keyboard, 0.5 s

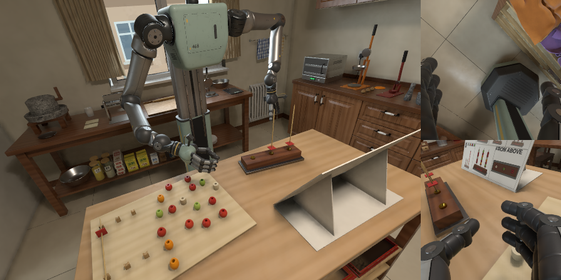R -29 470 638, 92 31 -24, -27 5 -96, 28, tips 0 -24 145, 23 22 147, 0 22 147, -23 22 147. L 377 546 1216, 11 99 -13, -45 -7 -89, 126, tips 0 76 145, 23 -74 147, 0 -74 147, -23 -74 147. Base. Camera 1431, -5 50 87, 100 9 0

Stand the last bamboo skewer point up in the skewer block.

R> a108 f2 s58 i5 e13 j14
